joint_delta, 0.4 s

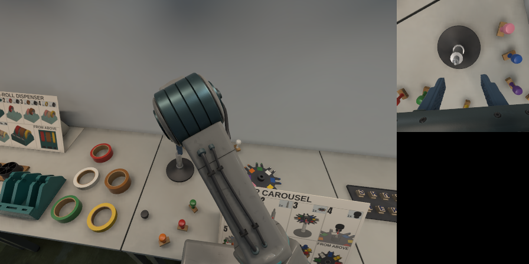R joints -52 41 -29 96 25 49 123, 521 282 189, 0 0 -100, 93 -36 0, 58. Torso joints 580. Base. Camera 4 160 813, 70 8 -71, 12 -99 0

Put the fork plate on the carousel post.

R626472563603472405215500 B500500500
